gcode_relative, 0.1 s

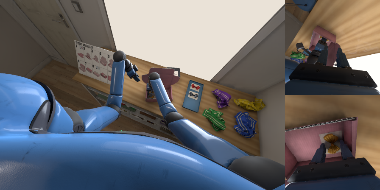R 538 43 26, 0 0 -100, -19 98 0, 47. L 546 168 192, 12 -40 -91, 87 49 -9, 30. Camera 93 16 824, 45 11 -88, 24 -97 0

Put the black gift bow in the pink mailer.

T1 G91 G1 X-0.4 Y-1.3 Z10.5 A0.0 B0.0 C0.2 S46.6
